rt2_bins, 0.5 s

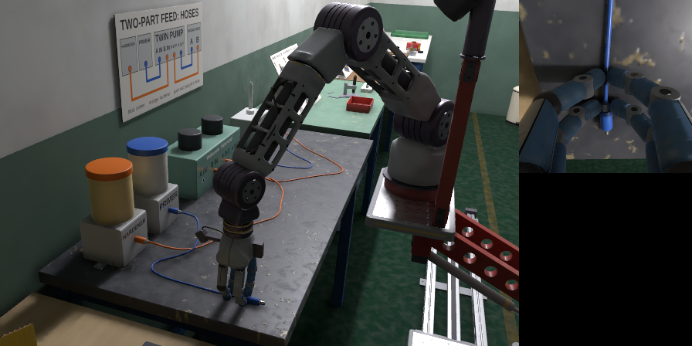R 586 535 16, 0 0 -100, 1 -100 0, 1, tips 18 -7 148, 18 10 148, -18 12 147, -18 -13 147. Base. Camera 281 1323 654, 29 -87 -39, -94 -33 4

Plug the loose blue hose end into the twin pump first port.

0 128 128 128 128 128 128 255 128 136 124 128 118 122 128 115 123 128 141 123 128 128 128
